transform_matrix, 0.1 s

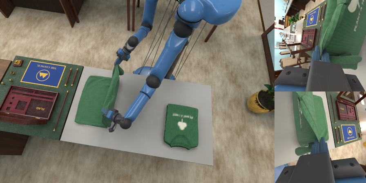R 470 79 316, 69 19 -70, 71 -39 59, 5. L 663 403 302, 49 -70 -52, -49 27 -83, 7. Base. Camera 594 755 1396, -17 -35 -92, -94 35 4
right matrix: 0.159 0.705 0.691 0.470 0.901 -0.390 0.191 0.079 0.404 0.592 -0.697 0.316; gripper: 0.005
left matrix: -0.719 -0.493 0.490 0.663 -0.662 0.270 -0.699 0.403 0.212 -0.827 -0.520 0.302; gripper: 0.007
base: 0.000 0.000 0.000

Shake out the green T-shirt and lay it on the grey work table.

right matrix: 0.159 0.705 0.691 0.470 0.900 -0.390 0.192 0.079 0.405 0.592 -0.697 0.317; gripper: 0.000
left matrix: -0.719 -0.493 0.490 0.663 -0.662 0.270 -0.699 0.403 0.212 -0.827 -0.521 0.302; gripper: 0.006
base: -0.002 0.001 0.000
